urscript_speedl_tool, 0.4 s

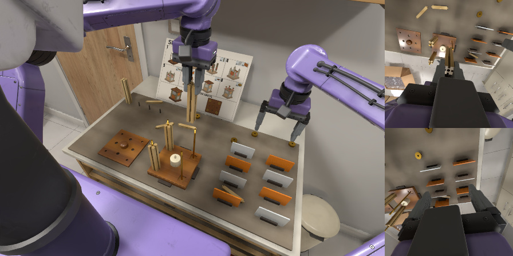R 264 409 403, 0 100 0, 92 0 -40, 94. L 12 294 446, -1 100 1, 91 1 -41, 21. Base. Camera 626, 2 71 70, 100 -3 0

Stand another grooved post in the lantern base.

speedl(in_tool([0.000, 0.000, 0.000, 0.00, 0.00, 0.00]), a=5) # right
rq_move(0) # right
speedl(in_tool([-0.010, 0.024, 0.040, 0.00, 0.00, 0.00]), a=5) # left
rq_move(255) # left
set_base([0.000, 0.000, 0.000])
